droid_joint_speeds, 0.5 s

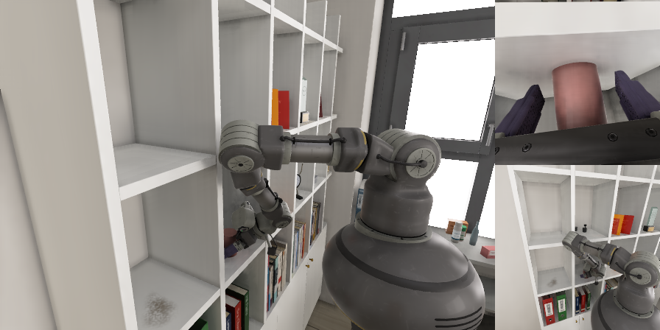R joints 100 -82 143 125 -14 -75 41, 359 344 1112, 39 66 -64, -86 51 0, 94. Torso joints 505. Camera -454 493 1636, 93 -25 -27, -26 -97 0

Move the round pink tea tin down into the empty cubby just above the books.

[0.01, 0.08, -0.04, 0.49, -0.05, -0.42, -0.12, 0.00, 0.000]
